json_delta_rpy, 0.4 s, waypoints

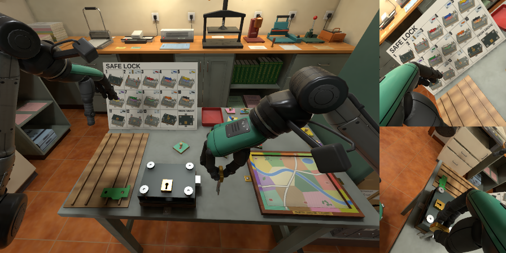R 342 -32 1006, 1 0 -100, -3 100 0, 2, tips 15 38 124, 23 55 126, 6 56 125, -10 42 56, -22 42 51. L 475 285 1067, 0 0 -100, -100 0 0, 96, tips 15 12 123, 21 -106 124, 4 -106 125, -13 -107 122, -28 -104 102. Base. Head 6 34. Camera 142 10 1307, 75 9 -65, 11 -99 -1

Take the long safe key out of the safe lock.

{"right": {"position": {"x": -18.9, "y": -96.5, "z": -2.5}, "rotation": {"roll": -0.4, "pitch": 0.4, "yaw": 0.1}, "grip": 0.00, "thumb": {"thumb_x": 2.0, "thumb_y": 23.0, "thumb_z": -9.0}, "index": {"index_x": -2.3, "index_y": -13.2, "index_z": -5.9}, "middle": {"middle_x": -0.7, "middle_y": -10.3, "middle_z": -5.4}, "ring": {"ring_x": 0.0, "ring_y": 1.0, "ring_z": -1.0}, "little": {"little_x": 0.5, "little_y": -0.4, "little_z": 0.8}}, "left": {"position": {"x": -0.2, "y": -0.1, "z": 0.2}, "rotation": {"roll": 0.1, "pitch": 0.0, "yaw": 0.0}}, "base": {"forward": 0.1, "left": 0.0, "turn_left": 0.0}}
